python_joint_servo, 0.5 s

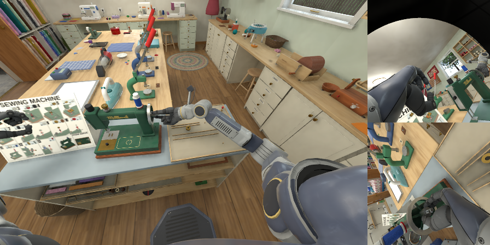R joints 39 51 -74 93 74 -48 119, 545 39 195, 12 99 3, 50 -3 -87, 17, tips 16 30 124, 25 62 125, 7 62 126, -10 43 56, -22 42 51. L joints 58 74 -27 7 126 -115 -94, 516 485 272, 46 -79 -41, -23 34 -91, 12, tips 17 -28 106, 17 -66 108, 6 -43 74, -10 -40 66, -21 -39 59. Torso joints 647. Base. Head -11 50. Camera 111 -14 624, 63 -13 -77, -20 -98 0
right.servo_j([0.677, 0.891, -1.286, 1.622, 1.285, -0.841, 2.069])
right.gripper.move(0.017)
right.move_thumb(0.016, 0.030, 0.124)
right.move_index(0.025, 0.062, 0.125)
right.move_middle(0.007, 0.062, 0.126)
right.move_ring(-0.010, 0.043, 0.056)
right.move_little(-0.022, 0.042, 0.051)
left.servo_j([1.008, 1.293, -0.475, 0.122, 2.205, -2.005, -1.636])
left.gripper.move(0.012)
left.move_thumb(0.017, -0.028, 0.106)
left.move_index(0.017, -0.066, 0.108)
left.move_middle(0.006, -0.043, 0.074)
left.move_ring(-0.010, -0.040, 0.066)
left.move_little(-0.021, -0.039, 0.059)
torso.move(0.647)
base.move(0.000, 0.000, 0.000)
head.move(-0.200, 0.869)

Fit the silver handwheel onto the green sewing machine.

right.servo_j([0.656, 0.894, -1.283, 1.613, 1.278, -0.836, 2.080])
right.gripper.move(0.002)
right.move_thumb(0.019, 0.051, 0.116)
right.move_index(0.022, 0.048, 0.120)
right.move_middle(0.005, 0.050, 0.120)
right.move_ring(-0.010, 0.043, 0.055)
right.move_little(-0.021, 0.041, 0.051)
left.servo_j([1.007, 1.297, -0.475, 0.111, 2.205, -2.008, -1.641])
left.move_middle(0.006, -0.044, 0.073)
